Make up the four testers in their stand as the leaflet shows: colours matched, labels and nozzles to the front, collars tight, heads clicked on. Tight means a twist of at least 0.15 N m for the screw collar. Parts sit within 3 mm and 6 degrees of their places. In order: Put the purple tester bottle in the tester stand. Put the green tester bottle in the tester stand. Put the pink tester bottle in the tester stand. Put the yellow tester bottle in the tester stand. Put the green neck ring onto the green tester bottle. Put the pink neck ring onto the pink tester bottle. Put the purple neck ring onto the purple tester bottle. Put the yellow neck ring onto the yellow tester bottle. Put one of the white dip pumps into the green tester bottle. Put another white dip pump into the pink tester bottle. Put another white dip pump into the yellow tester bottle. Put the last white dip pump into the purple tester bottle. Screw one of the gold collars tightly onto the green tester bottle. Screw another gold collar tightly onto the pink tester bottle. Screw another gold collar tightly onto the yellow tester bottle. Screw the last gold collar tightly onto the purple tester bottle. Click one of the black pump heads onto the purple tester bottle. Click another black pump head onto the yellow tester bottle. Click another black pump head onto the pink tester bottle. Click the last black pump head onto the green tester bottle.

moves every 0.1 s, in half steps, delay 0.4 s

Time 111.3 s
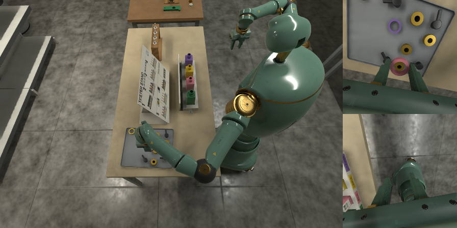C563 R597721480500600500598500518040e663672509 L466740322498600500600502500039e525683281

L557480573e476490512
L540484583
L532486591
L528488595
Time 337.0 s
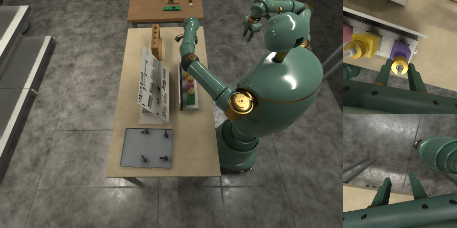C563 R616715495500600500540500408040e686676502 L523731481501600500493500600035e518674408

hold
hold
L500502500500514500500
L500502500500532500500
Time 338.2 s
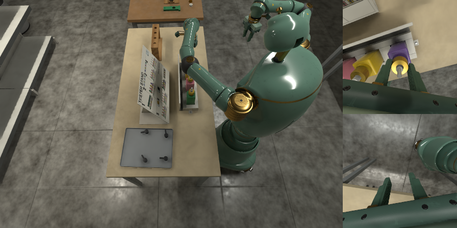C563 R616715495500600500540500408040e686676502 L523732480500600500560500580035e518678408

L502500498500604500500
L500500498500602500500
L500500498500602500500
L502500498500604500500
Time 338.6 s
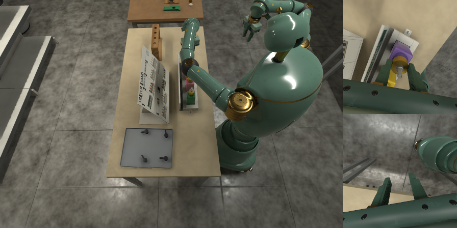C563 R616715495500600500540500408040e686676502 L523732480500600500599500514035e518682408

L502502498500604500500
L502502498500602500500
L502502498498602500500
L502502500498604500500
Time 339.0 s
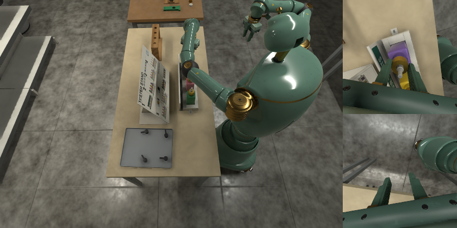C563 R616715495500600500540500408040e686676502 L523732480500600500580500439035e518686408

L502502498500604500500
L502502498500602500500
L500502498500602500500
L500502498500602500500
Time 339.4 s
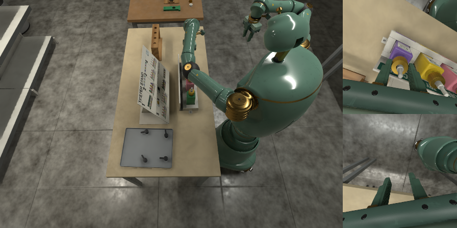C563 R616715495500600500540500408040e686676502 L523732480500600500513500401035e520689409

L502502498500598500500
L502502498500590500500
L502502500500570500500
L500502500500544500500
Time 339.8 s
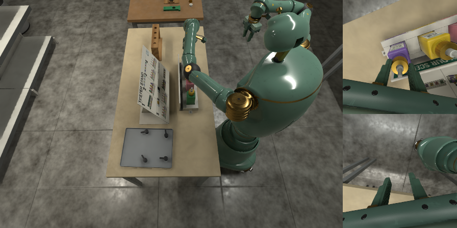C563 R616715495500600500540500408040e686676502 L523733480500600500438500421035e521692409

L500502498500520500500
L502502498500506500500
hold
hold
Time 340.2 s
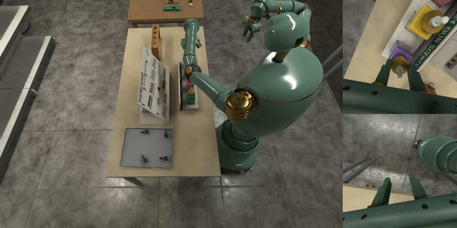C563 R616715495500600500540500408040e686676502 L523733480500600500405500470035e522694410

L500502500500500498514
L500502500500498498512
L502500498500498500500
L502498498
L500498498500492500500
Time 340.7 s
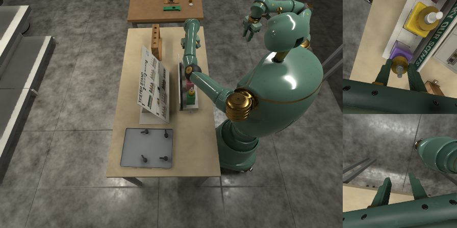C563 R616715495500600500540500408040e686676502 L523733480499600500403499475035e523695410

L500500500500478500500
L500500500500456500500
L500498500500430500500
L500500500500412500500
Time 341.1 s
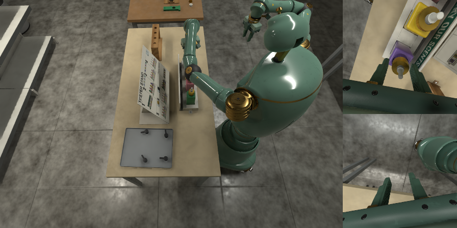C563 R616715495500600500540500408040e686676502 L523733480500600500403500475047e523695409

L500502500500402500500
L500500500500398500500
L500498500500398500500
L500500500500398500500
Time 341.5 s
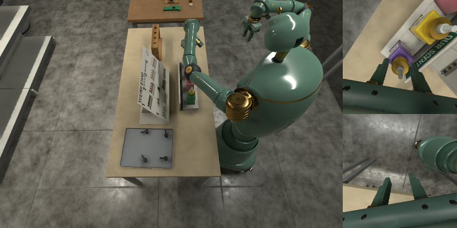C563 R616715495500600500540500408040e686676502 L523733480500600500417500445047e522693409

L500498498500398500500
L500498498500398500500
L500500498500398500500
L500498498500398500500
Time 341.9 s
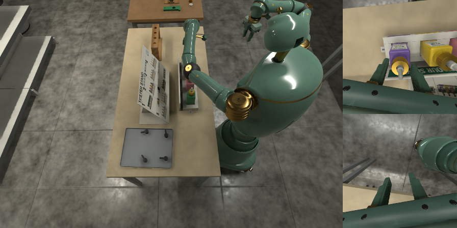C563 R616715495500600500540500408040e686676502 L523733480500600500478500402047e521691409

L500498498500398500500
L502500498500398500500
L500500500500398500500
L500500500500398500500
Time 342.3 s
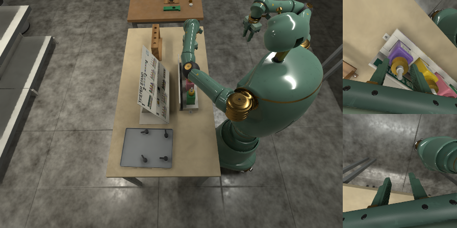C563 R616715495500600500540500408040e686676502 L523733480500600500554500416047e519688409

L500498500500398500500
L500498498502398500500
L500500498502398500500
L500500498500398498500
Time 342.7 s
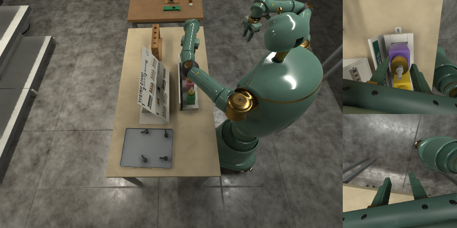C563 R616715495500600500540500408040e686676502 L523733480500600499598500479047e518685408

L500500500500398498500
L500500500500398500500
L500500500500398500500
L500500500500400500500
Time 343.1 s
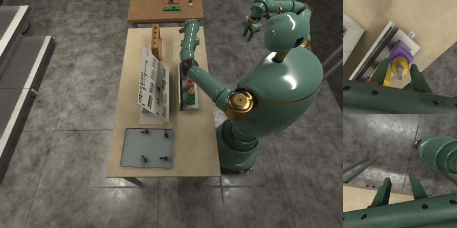C563 R616715495500600500540500408040e686676502 L523734480499600500584500554047e517682408

L500498498500404500500
L502498498500420500500
L500498498502446500500
L500500500502470500500
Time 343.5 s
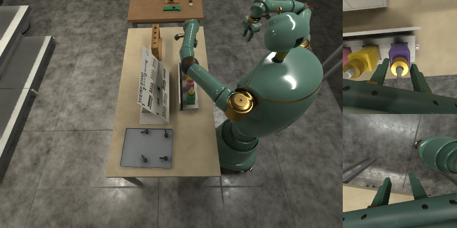C563 R616715495500600500540500408040e686676502 L523734481500600500522500598047e518679408

hold
hold
L502498498500500500500
L500498498500500500496
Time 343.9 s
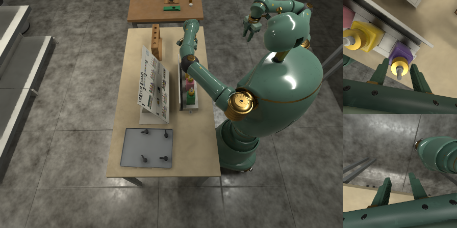C563 R616715495500600500540500408040e686676502 L523734480500600500463500593047e517676408

hold
L500500498500500500496
L502500498
L502500500500500500496
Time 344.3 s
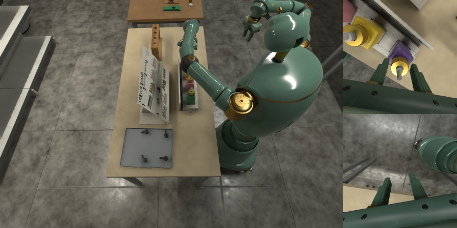C563 R616715495500600500540500408040e686676502 L523734481500600500458500591047e517676408

hold
L500498500500500500496
L500498498
hold
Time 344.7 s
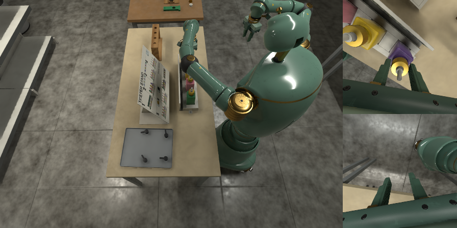C563 R616715495500600500540500408040e686676502 L523734480500600500458500591036e517676408

hold
L500498500500500500496
hold
hold
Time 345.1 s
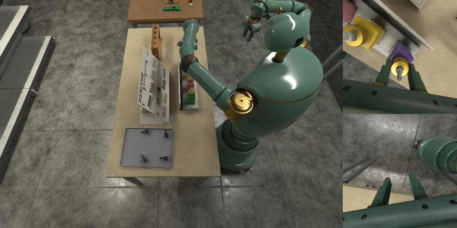C563 R616715495500600500540500408040e686676502 L523734480500600500458500591035e517676408

L500498498500514500500
L500498498500532500500
L500498498500558500500
L500498498500580502500
L500498498500592502500
